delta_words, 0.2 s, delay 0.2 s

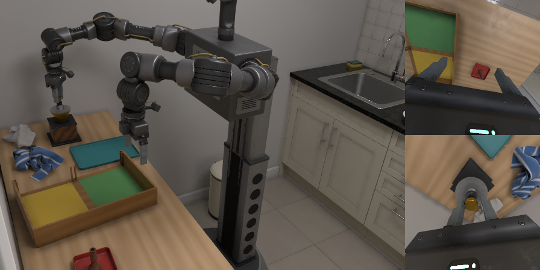R -637 795 1720, 0 100 0, -12 0 -99, 38. L -183 684 1098, 0 100 0, 52 0 -85, 110. Base. Camera 1010, 2 49 87, 100 -5 0

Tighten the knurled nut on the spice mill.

R up 1 away 1 ccw 56 L right 1 tipaway 0 B500500500
